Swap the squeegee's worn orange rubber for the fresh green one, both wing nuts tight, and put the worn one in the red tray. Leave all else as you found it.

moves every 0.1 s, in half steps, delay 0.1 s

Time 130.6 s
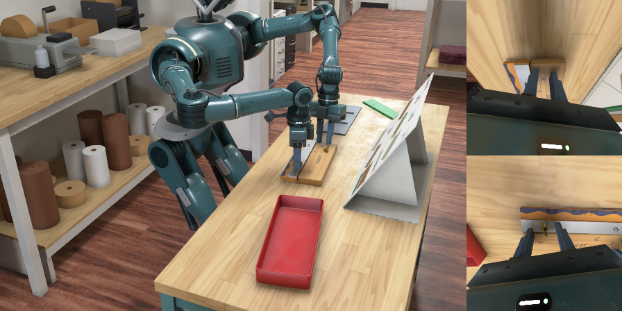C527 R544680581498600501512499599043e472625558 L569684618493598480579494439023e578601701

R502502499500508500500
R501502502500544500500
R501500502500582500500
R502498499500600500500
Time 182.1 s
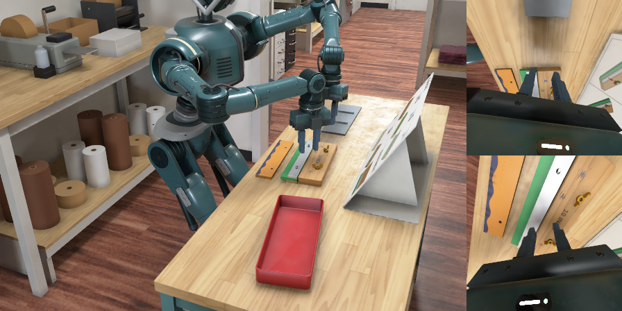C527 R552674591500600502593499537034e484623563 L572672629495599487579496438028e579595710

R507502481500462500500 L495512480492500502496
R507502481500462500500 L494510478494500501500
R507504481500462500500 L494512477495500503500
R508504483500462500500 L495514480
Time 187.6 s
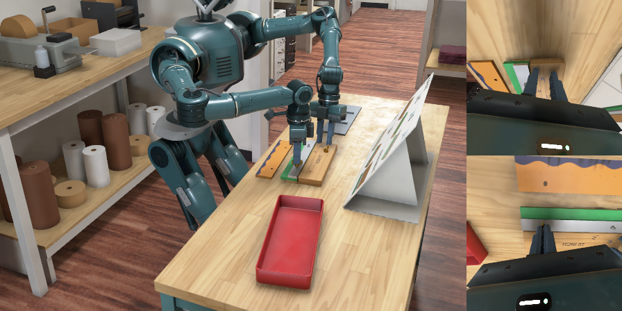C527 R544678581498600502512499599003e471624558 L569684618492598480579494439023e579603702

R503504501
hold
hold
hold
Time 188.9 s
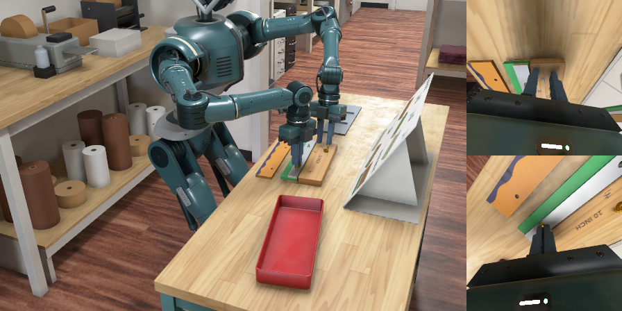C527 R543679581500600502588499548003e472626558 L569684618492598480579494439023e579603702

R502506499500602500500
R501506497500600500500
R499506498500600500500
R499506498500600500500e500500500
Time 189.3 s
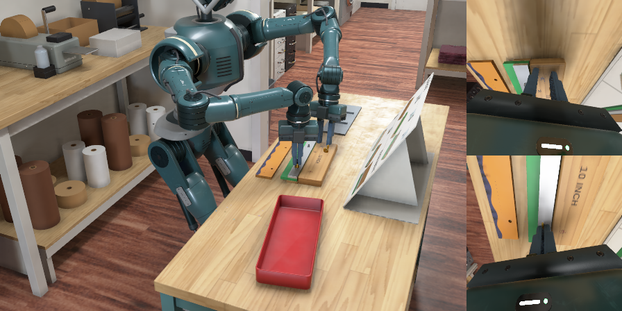C527 R542679581502600502597499475003e472626558 L569684618492598480579494439023e579603702

R499506498501600502500
R500506500501600502500
R498506501500600500500
R498506501500600500500
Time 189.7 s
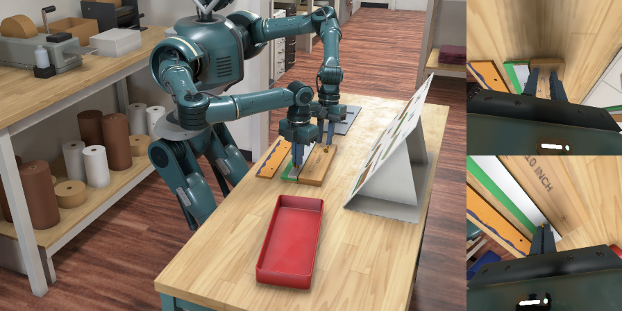C527 R541679583503600500554499416003e472627558 L569684618492598480579494439023e579603702

R497506499503600501500
R497506499503600501500e497500499
R496506500500600500500
R496506502500600500500
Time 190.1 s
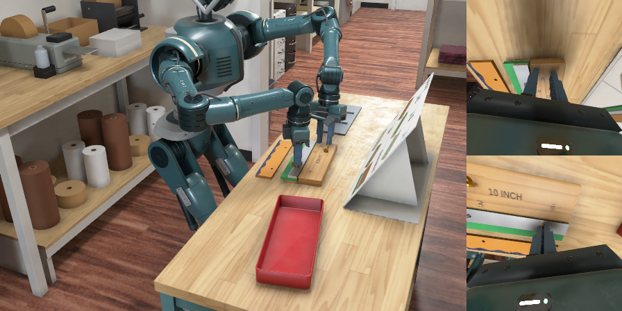C527 R542679584502600499482499402003e472627558 L569684618492598480579494439023e579603702

R496506502500600500500
R498506501500600500500
R498506501500600500500
R498506501500600500500
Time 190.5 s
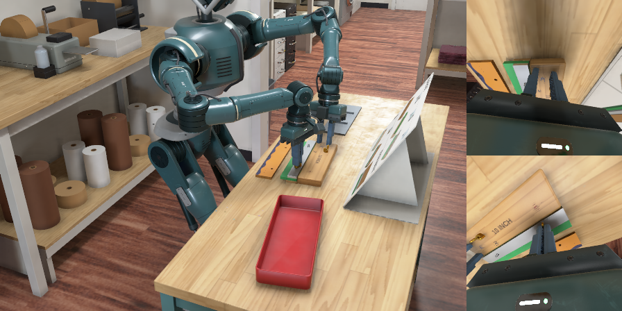C527 R543679584501600497420499440003e472628558 L569684618492598480579494439023e579603702

R498506501500600500500e497500499
R498506501500600500500
R498506501500600500500
R500506500502600499500
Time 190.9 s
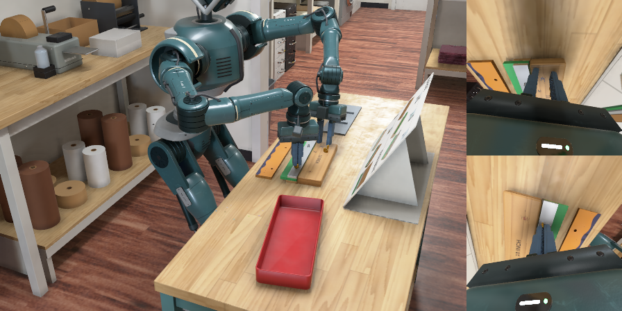C527 R544679583499600497402499520003e471628558 L569684618492598480579494439023e579603702

R500506500502594499500
R500506500501558502500
R500506500501522502500
hold
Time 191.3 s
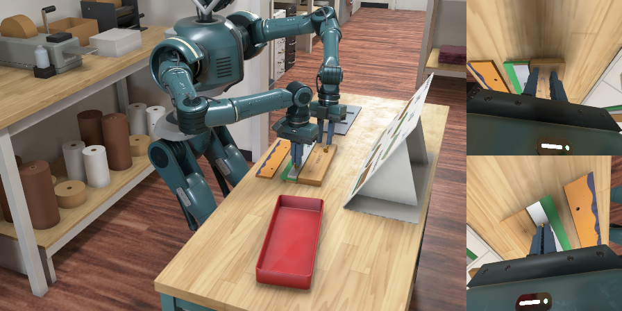C527 R544679583498600498420499560003e472629559 L569684618492598480579494439023e579603702

hold
R502506499500500500540
hold
hold
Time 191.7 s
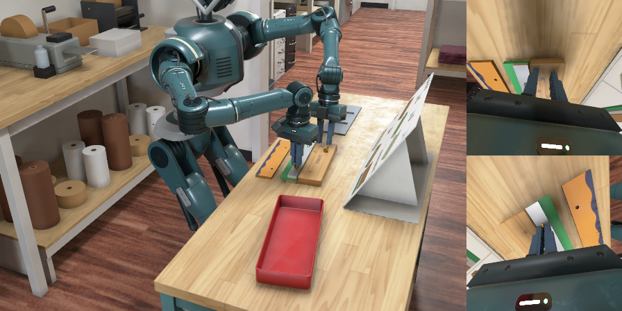C527 R545680583498600498421499561013e472629559 L569684618492598480579494439023e579603702

R500500500
hold
R500500500
hold
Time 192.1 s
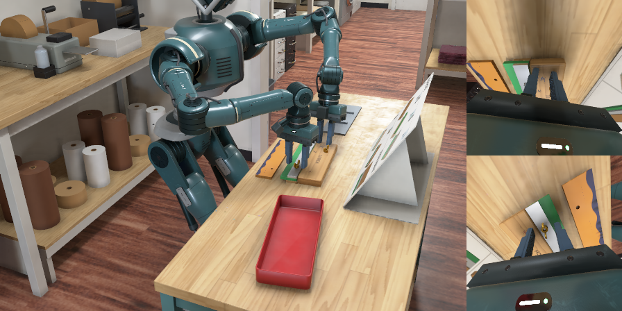C527 R544680583498600498421499561043e472629559 L569684618492598480579494439023e579603702

hold
R502500499500456500500
R502500499500412500500
R500500500500396500500
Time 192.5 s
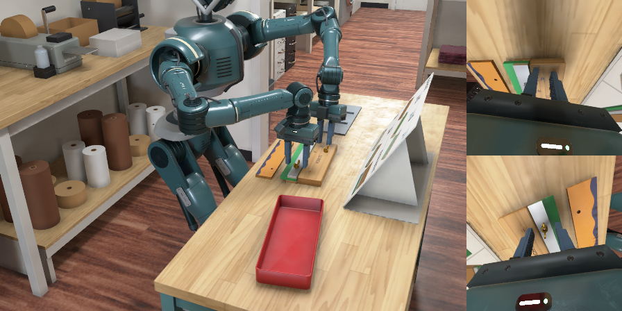C527 R544680583498600498405499532043e472629558 L569684618492598480579494439023e579603702

R500500500500396500500e499488498
R500500500500396500500
R500500500500396500500
R500502500500396500500
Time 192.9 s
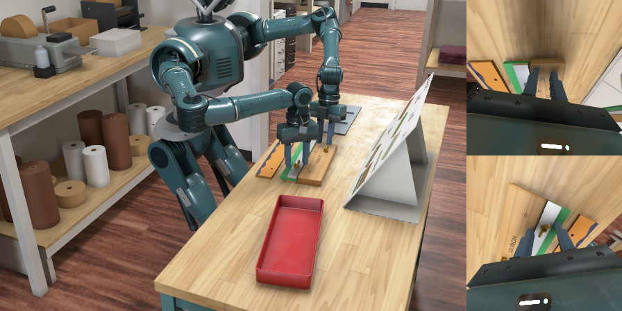C527 R543680584500600497410499456043e471628558 L569684618492598480579494439023e579603702

R502502499500396500500
R502500499501396502500
R500500500501396502500
R501500502500396500500
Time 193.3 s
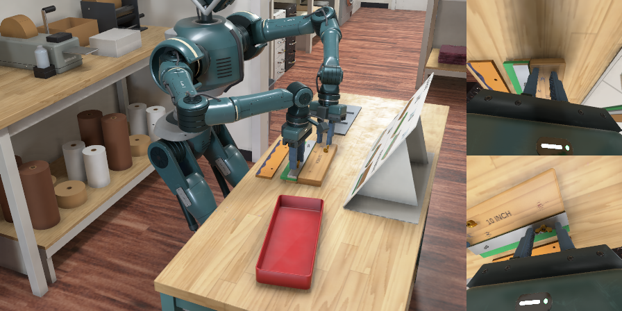C527 R541680584501600498467499405043e472627558 L569684618492598480579494439023e579603702

R501500502500396500500
R503500501500396500500e500494500
R503500501500396500500
R502500499500396500500
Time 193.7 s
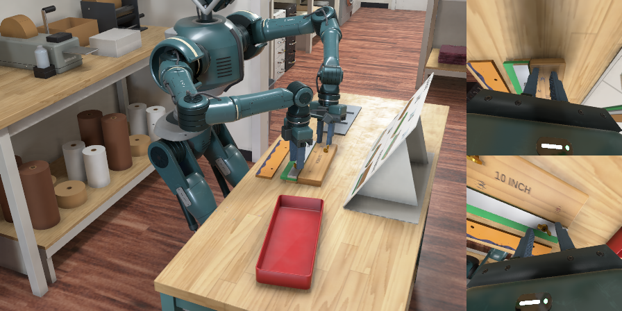C527 R541680583502600500552499415043e472627558 L569684618492598480579494439023e579603702

R500500500500402500500
R502498499500438500500
hold
hold
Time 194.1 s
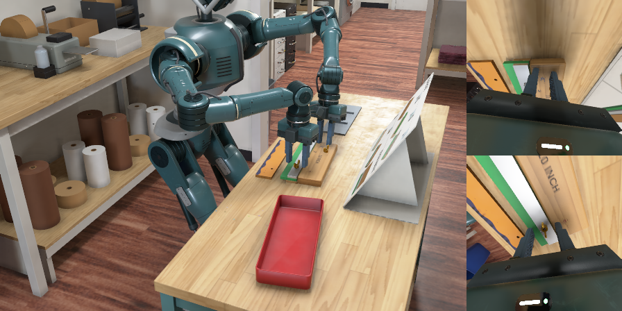C527 R541679582502600501580499440043e472626558 L569684618492598480579494439023e579603702

hold
R500502500500500500460
R500502500500500500460
R500502500500500500460
R500500500500500500466
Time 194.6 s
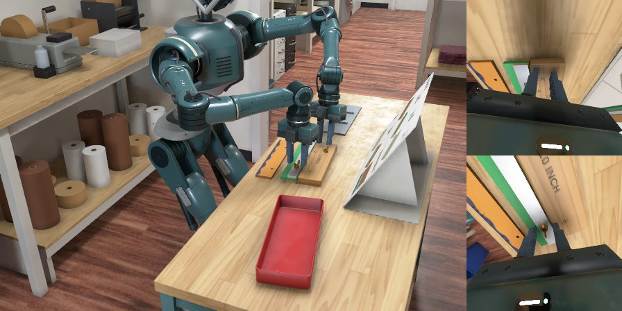C527 R541680582502600501580499440020e472627558 L569684618492598480579494439023e579603702

hold
hold
hold
hold
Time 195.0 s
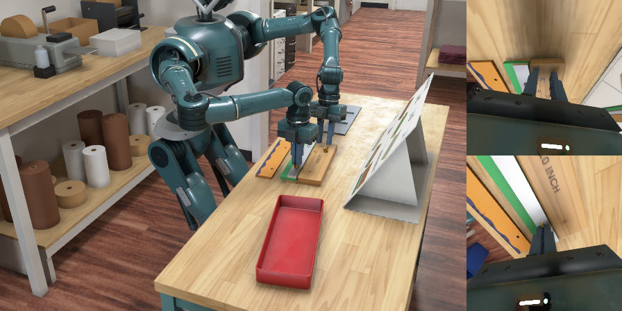C527 R541679582502600501580498440003e472626558 L569684618492598480579494439023e579603702

R502500499502524499500
R499502498502566499500
R499500498500594500500e497498499
R499500498500602500500
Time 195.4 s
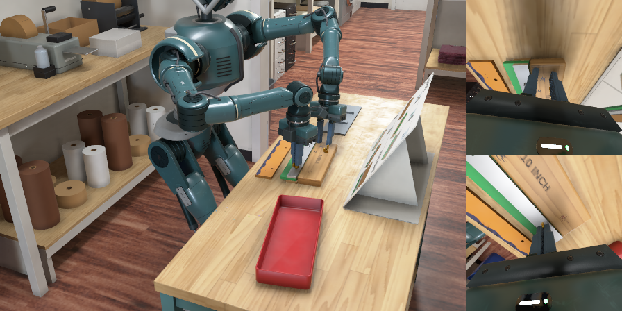C527 R541679583503600500540499408003e472627558 L569684618492598480579494439023e579603702

R499500498500604500500
R500500500500604500500
R500500500500604500500
R500500500500604500500e500500500
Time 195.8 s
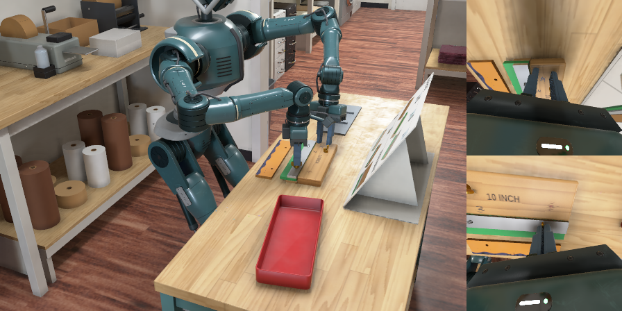C527 R542679584502600498473499404003e472628558 L569684618492598480579494439023e579603702

R500500500500604500500
R500500500502606499500
R502500499500606500500
R502500499500604500500
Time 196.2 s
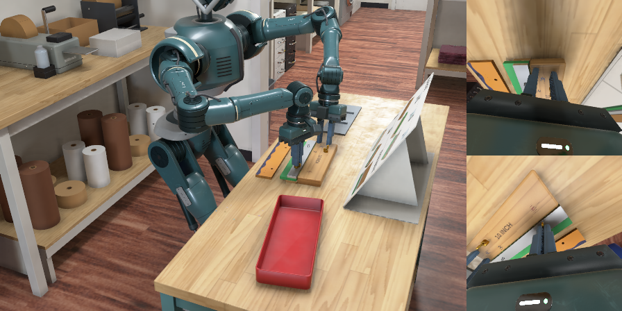C527 R543680584500600497408499460003e472628558 L569684618492598480579494439023e579603702

R502500499500604500500e502494499
R503500501500604500500
R503500501500604500500
R503500501500604500500
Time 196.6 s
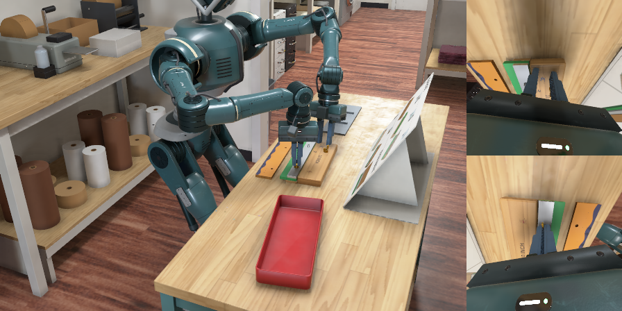C527 R544680583498600498407499537003e472628558 L569684618492598480579494439023e579603702

R504500500499582498500
R504500500499540498500
hold
R503500501
